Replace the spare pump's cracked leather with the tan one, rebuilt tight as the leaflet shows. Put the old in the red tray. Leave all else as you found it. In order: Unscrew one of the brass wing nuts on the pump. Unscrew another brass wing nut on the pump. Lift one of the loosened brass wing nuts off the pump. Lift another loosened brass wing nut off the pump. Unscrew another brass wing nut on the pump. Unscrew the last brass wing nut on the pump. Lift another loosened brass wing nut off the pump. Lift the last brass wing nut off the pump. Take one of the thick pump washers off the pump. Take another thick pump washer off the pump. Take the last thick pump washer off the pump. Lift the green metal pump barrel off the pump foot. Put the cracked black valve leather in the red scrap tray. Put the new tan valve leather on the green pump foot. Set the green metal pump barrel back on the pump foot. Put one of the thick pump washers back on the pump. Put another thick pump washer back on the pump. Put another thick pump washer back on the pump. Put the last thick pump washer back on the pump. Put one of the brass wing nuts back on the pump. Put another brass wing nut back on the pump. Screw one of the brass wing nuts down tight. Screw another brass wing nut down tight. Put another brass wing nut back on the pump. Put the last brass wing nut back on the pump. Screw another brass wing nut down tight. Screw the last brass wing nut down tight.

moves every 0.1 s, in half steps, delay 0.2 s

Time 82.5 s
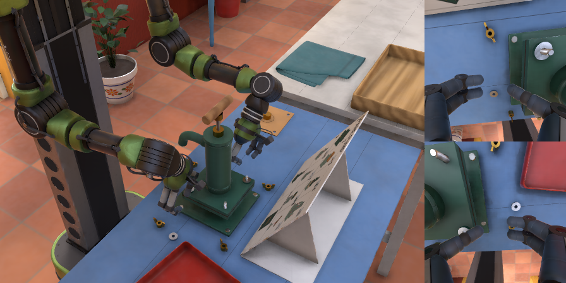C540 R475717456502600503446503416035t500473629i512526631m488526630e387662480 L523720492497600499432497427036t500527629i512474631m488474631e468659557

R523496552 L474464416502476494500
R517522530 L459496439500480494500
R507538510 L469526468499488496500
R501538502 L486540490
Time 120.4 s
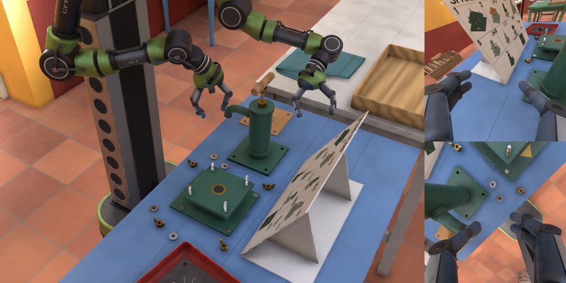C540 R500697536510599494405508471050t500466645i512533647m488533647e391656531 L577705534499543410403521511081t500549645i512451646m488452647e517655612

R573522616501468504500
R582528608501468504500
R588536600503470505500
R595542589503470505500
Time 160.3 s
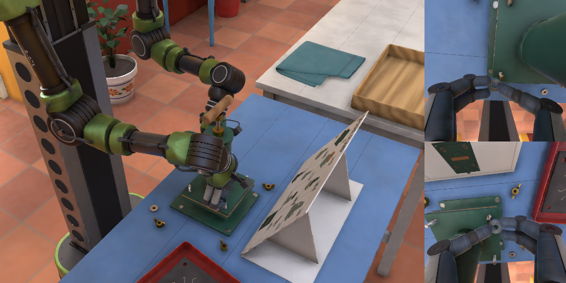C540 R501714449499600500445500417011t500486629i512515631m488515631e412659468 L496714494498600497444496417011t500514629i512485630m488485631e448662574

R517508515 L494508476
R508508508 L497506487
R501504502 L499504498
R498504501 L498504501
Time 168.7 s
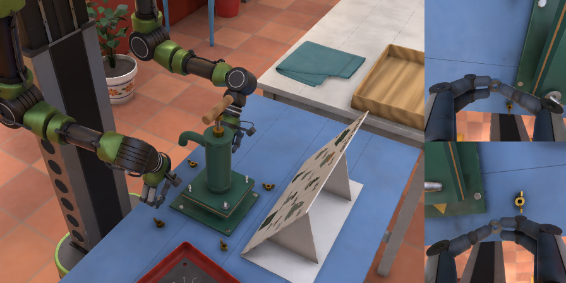C540 R461727466501600501445501417011t500486629i512514630m488514630e374660484 L511724504499600500446500416011t500514629i512486630m488485631e453662568

R551450498 L549460408
R544458500503500497500 L523462411
R535468502 L498468425499502498500
R527478501 L486478446
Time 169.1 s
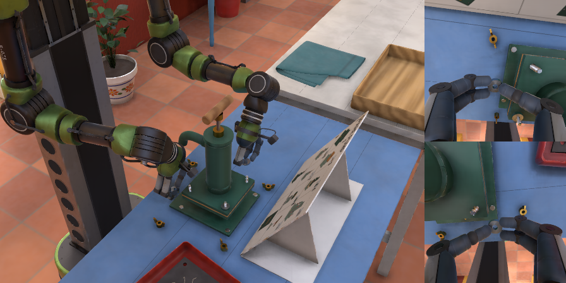C540 R472718465502600503445503417011t500486629i512515630m488514630e381661481 L522718488499600500446499416011t500514629i512486630m488485631e467660557

R516488502 L485486471499502498500
hold
L497496497
hold
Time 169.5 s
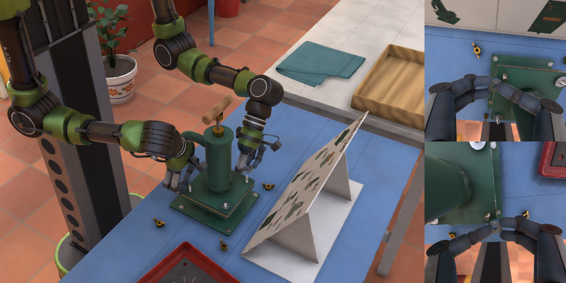C540 R476714465503600504445505417011t500486629i512515630m488514630e384662480 L521714479500600500446500416011t500514629i512486630m488485631e468659553

hold
R507502504 L496502493
R514504508 L494506484
R520504512 L493508479
R516504509 L495506482i500504499m500505497
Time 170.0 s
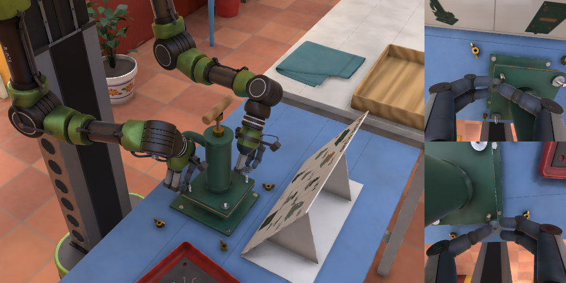C540 R477715466503600504445505417011t500486629i512515630m488514630e385662479 L520715477500600500445500416011t500514629i512486630m488485631e468659553

R510504507 L496506491
R503504503
R499504502 L498504499
R498504501 L498504501
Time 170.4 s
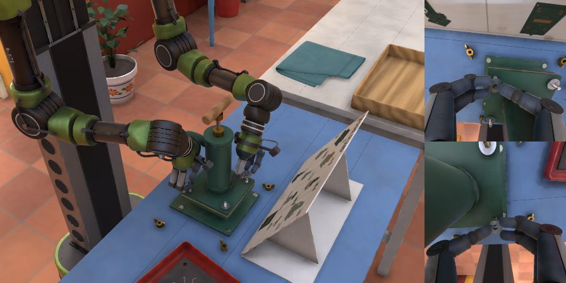C540 R480715467503600504445505417011t500486629i512515630m488514630e387662478 L520716475500600500445500416011t500514629i512486631m488485631e469659551

R498506501 L498506501
R499508502 L498506501
R499508502 L498508501
R499508502 L498508501
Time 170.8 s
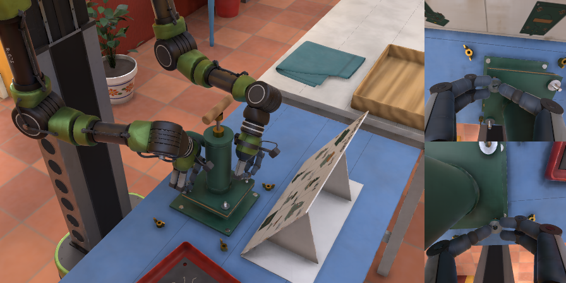C540 R480716467503600504445505417011t500486629i512515630m488514630e387662478 L520717475500600500445500416011t500514629i512486631m488485631e469659551

hold
hold
hold
R498506499 L500506500
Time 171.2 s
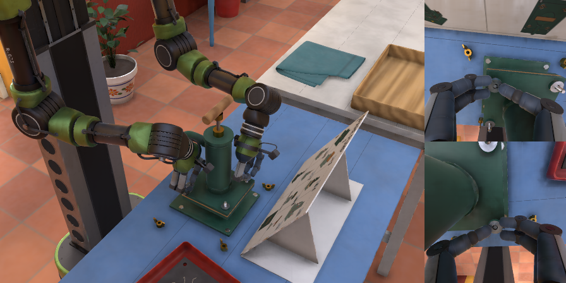C540 R480718467503600504445505417011t500486629i512515630m488514630e387662478 L520718475500600500445500416011t500514629i512486631m488485630e469659551

R498512499 L500512500
R500514500 L500514500
R500514500 L498512501
R500510500 L498510501
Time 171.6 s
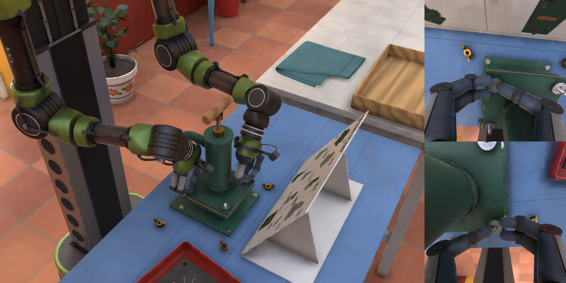C540 R480720467503600504445505417011t500486629i512514630m488514630e387662478 L520720475500600500445500416010t500514629i512487631m488486630e469659551

R500508500 L498508501
hold
hold
Rt500506496m500497499
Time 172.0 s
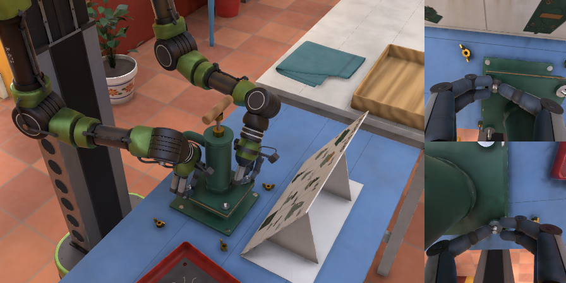C540 R480721467503600504445505417011t500486629i512514630m488514630e387662478 L520721475500600500445500416010t500514628i512487631m488486630e469659551

hold
hold
Rt500503498i500498499m500498499 Lt500497499i500502499m500502499
R498498499t500500501i500499500m500499500 L500498500t500499500i500501500m500501500
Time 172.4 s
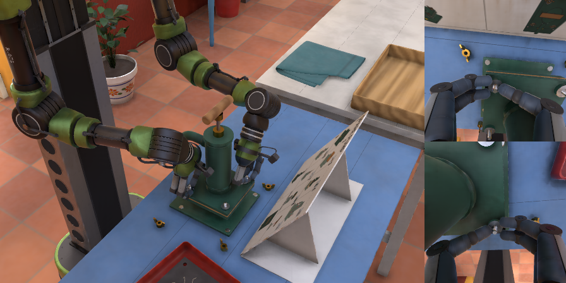C540 R480721467503600504445505417011t500486628i512515630m488514631e387662478 L520721475500600500445500416011t500514629i512487631m488486630e469659551

R498496499t500498501i500501500m500501500 L500496500t500502500i500498500m500498500
R498494499t500497500i500503500m500503500 L498494499t500503500i500497500m500497500
R499486502t500495500i500505500m500505500 L498484499t500505500i500495500m500495500
R499478504t500489500i500511500m500512500 L496472499t500511500i500489500m500490500
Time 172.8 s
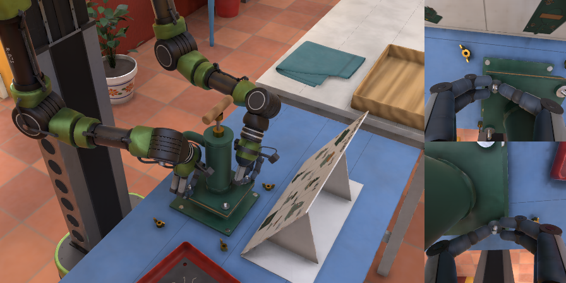C540 R480721466503600504445505417013t500484629i512515630m488515631e387662478 L520721475500600500445500416013t500515629i512485631m488484630e469659551

R499464504t500489501i500510500 L501456502t500511501i500489500m500490500
R497458503500502500500 L507448512
R483464487500506500500 L522458541499500502500
R468480466501510498500 L529478575499500504500t500502500
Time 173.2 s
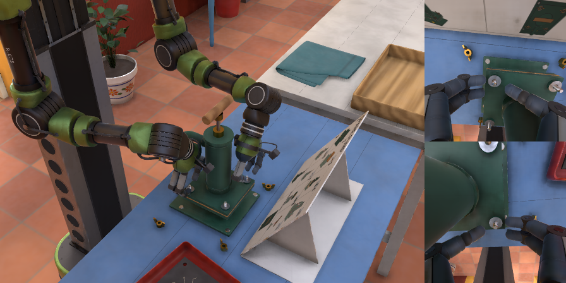C540 R480716467503600504445505417035t500474629i512525631m488525631e387662478 L520715475500600500445500416034t500526629i512475631m488475631e469659552

R464502438501516498500m500501500 L512498605497502503500
R475520418501520496500 L477506616497504503500
R507528408501524498500 L433508604498506501500
R536526410498526501500 L401506578500506500500
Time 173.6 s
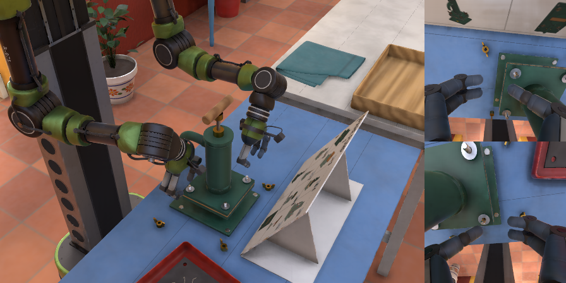C540 R475715458505600504438506422037t500472630i512527631m488527631e384662480 L522713490498600498445497417037t500528630i512473631m488473631e465660559

R566522421497528503500 L379508547502508499500
R581520434496528505500 L372512526502508499500
R587520443496528505500 L374522520502508499500
R586522447495526505500 L379532524502506499500
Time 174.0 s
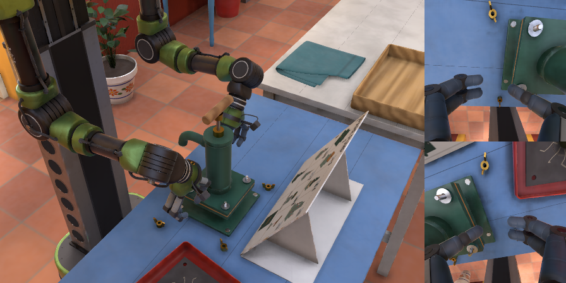C540 R484719443504600503426505433037t500472630i512527631m488527631e395662474 L504714501499600498441498419037t500528629i512473631m488473631e449662572

R574522452495524503500 L395542535502506499500
R561522455497520503500 L413546544502506499500
R545518465498516501500 L438544543
R534514474498512501500 L457536536500504500500
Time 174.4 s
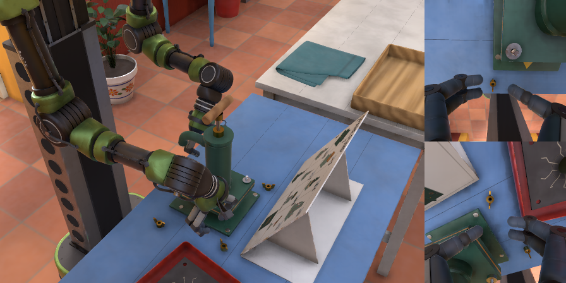C540 R498724434501600501417501444037t500472630i512527631m488527631e408660467 L485721506500600500438500422038t500528629i512473631m488473631e438660584

R520508487 L476522520
hold
hold
hold
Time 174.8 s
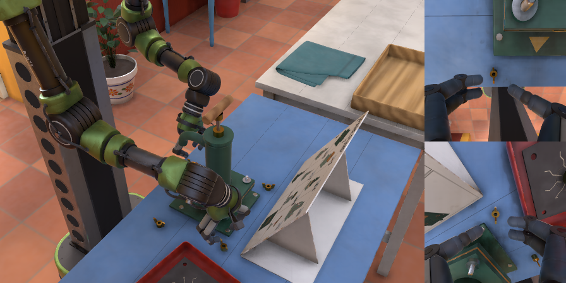C540 R503726431500600500414500449037t500472630i512527631m488527631e413658464 L479726510500600500437500423038t500528629i512473631m488473631e435658589

hold
Lt500502502i500498501m500498502
L499500502t500513511i500488510m500488510
Lt500530517i500471516m500471517
Lt500540514i500464514m500464514
Lt500533506i500469507m500469507
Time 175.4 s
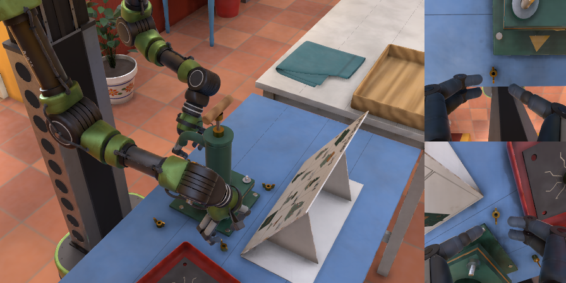C540 R503726431500600500414500449037t500472630i512527631m488527631e413658464 L479726510500600500437500423051t500535636i512467637m488467637e435658589

Lt500519500
Lt500509499i500489499m500489499
Li500494499
hold
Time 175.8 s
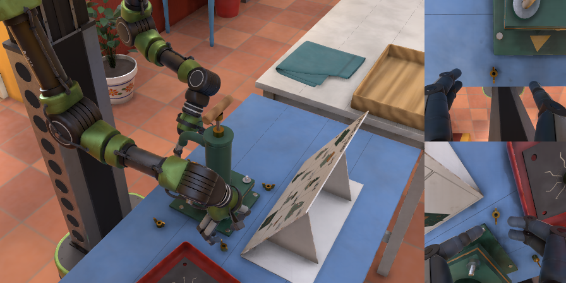C540 R503726431500600500414500449037t500472630i512527631m488527631e413658464 L479726511500600500437500423124t500572646i512431647m488431647e435658589

Rt500498502i500502502m500502502
Rt500487511i500512510m500512510
Rt500470516i500529516m500529516
Rt500460514i500536514m500536514
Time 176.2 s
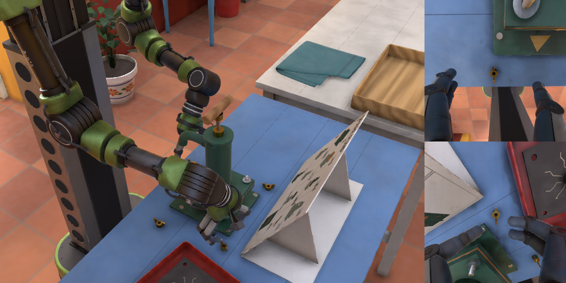C540 R503726431500600500414500449044t500469633i512530634m488530634e413658464 L479726511500600500437500423126t500575646i512426647m488426647e435658589

Rt500466506i500531507m500531507
hold
Rt500491499i500511499m500511499
hold
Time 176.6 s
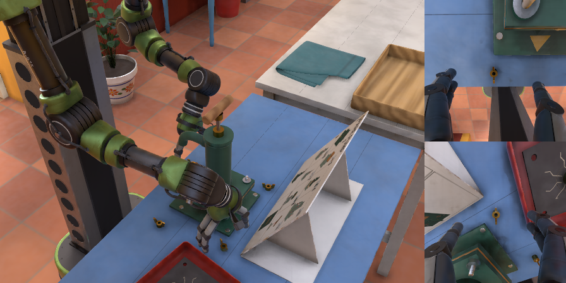C540 R503726431500600500414500449123t500428646i512568647m488568647e413658464 L479726511500600500437500423126t500575646i512426647m488426647e435658589

hold
R500502500t500509500i500490500m500491500 L498502501t500491500i500509500m500508500
R500506500t500512500i500487500m500488500 L498506501t500488500i500512500m500512500
R499508502i500488500m500489500 L498510501i500512500m500511500
R498510501t500510499i500489499m500490499 L498510499t500490499i500511499m500511499
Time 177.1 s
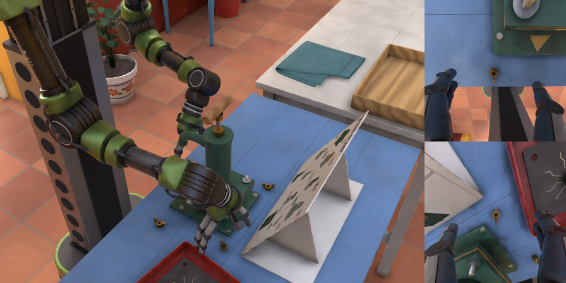C540 R503726431500600500414500449122t500429646i512568647m488569647e413658464 L479726511500600500437500423123t500571646i512431647m488430647e435658589

R498510501t500511500i500488500m500489500 L500510500t500490500i500511500m500511500
R498510501t500511500i500488500m500489500 L500510500t500489500i500511500m500511500
R500508500t500512500i500487500m500488500 L499510502t500489500i500512500m500512500
R500508500t500511500i500488500m500488500 L498508501t500490500i500512500m500512500
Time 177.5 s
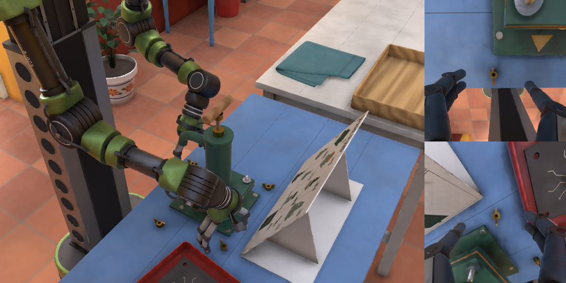C540 R503728431500600500414500449094t500443646i512553646m488555647e413658464 L479728510500600500437500423095t500558646i512445647m488445647e435658589

Rt500511500i500488500m500488500 L498506501t500489500i500512500m500512500
R498502501t500511500i500488500m500488500 Lt500489500i500512500m500512500
Rt500512500i500488500m500488500 Lt500489500i500512500m500512500
Rt500512500i500488500m500488500 Lt500489500i500512500m500512500
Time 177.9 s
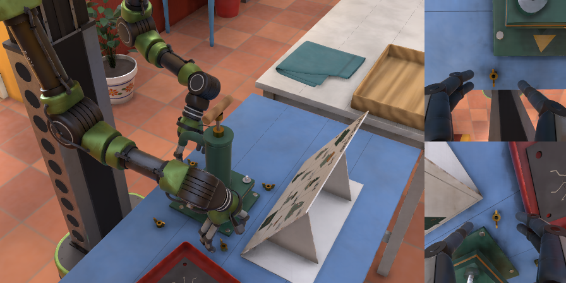C540 R503729431500600500414500449067t500456646i512539647m488542647e414658464 L479729510500600500437500423069t500545646i512459647m488458647e435658589

Rt500512500i500490500m500488500 Lt500488500i500512500m500512500
Rt500507500i500495500m500495500 Lt500488500i500505500m500505500
Rt500506500i500496500m500495500 Lt500494500i500505500m500505500
Rt500503499 Lt500498499i500501500m500502500
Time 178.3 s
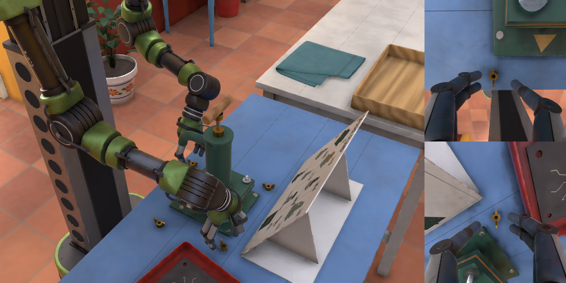C540 R503729431500600500414500449040t500470646i512526647m488528647e414658464 L479729510500600500437500423043t500532646i512472647m488472647e435658589

Rt500503500m500497500 Lt500496498i500505499m500505499
R499504502500504500500t500504499i500498499m500497499 L499502502500496500500t500497500i500501500m500501500
R499510502500506500500t500501500i500500501m500499500 L499506502500490500500t500494499i500503499m500503499
R499514502500510500500i500501500 L498512501500486500500t500493499i500504499m500504499
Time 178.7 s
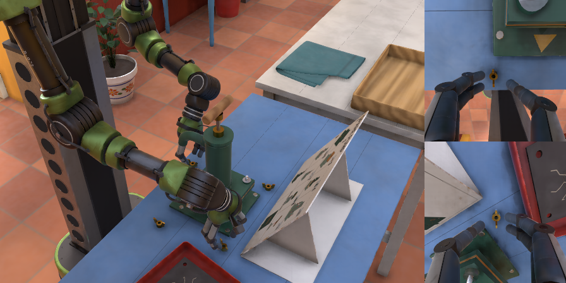C540 R503729431500600500414500449033t500474645i512524647m488525647e414658464 L479729511500600500437500423033t500526645i512476646m488476646e435658589

R500516500500510500500i500501500 L498514501500486500500t500501500i500500501m500501500
R500520500500508500500 L498518501500488500500i500499501m500499501
R499522502 L500520500501490498500m500498501
R499524502 L500524500
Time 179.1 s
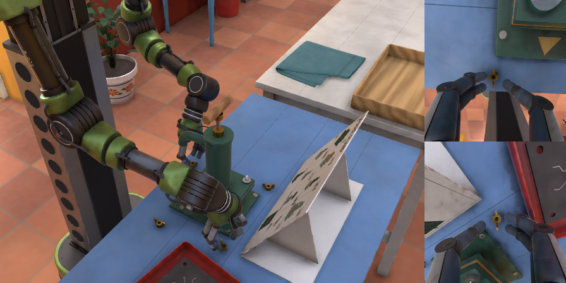C540 R503732431500600500411500453032t500475645i512524646m488524647e414658464 L479732511500600500443500418027t500522645i512478646m488478646e435658589

R498522501 L500526500500496500500
R498516499 L500520500
hold
L498502501
